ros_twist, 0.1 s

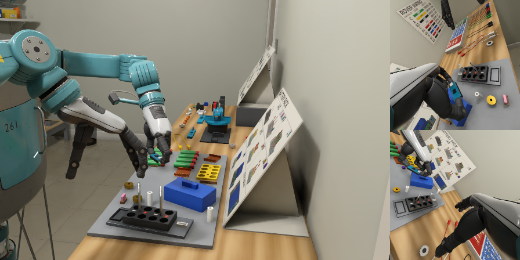R 437 -265 196, 0 0 -100, 97 25 0, 96, tips 15 -12 123, 21 106 124, 4 106 125. L 494 -27 122, 0 0 -100, -56 83 0, 25, tips 16 -20 106, 17 -74 107, 6 -45 63. Camera 611 -827 442, -3 96 -28, 100 4 2

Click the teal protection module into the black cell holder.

right_twist: {linear: {x: 0.000, y: 0.000, z: 0.000}, angular: {x: 0.00, y: 0.00, z: 0.00}}
right_gripper: {position: 0.096}
right_thumb: {thumb_x: 0.000, thumb_y: 0.000, thumb_z: 0.000}
right_index: {index_x: 0.000, index_y: 0.000, index_z: 0.000}
right_middle: {middle_x: 0.000, middle_y: 0.000, middle_z: 0.000}
left_twist: {linear: {x: -0.067, y: -0.068, z: 0.003}, angular: {x: -0.01, y: 0.03, z: -0.70}}
left_gripper: {position: 0.010}
left_thumb: {thumb_x: 0.000, thumb_y: 0.000, thumb_z: 0.000}
left_index: {index_x: 0.000, index_y: 0.000, index_z: 0.000}
left_middle: {middle_x: 0.000, middle_y: 0.000, middle_z: 0.000}
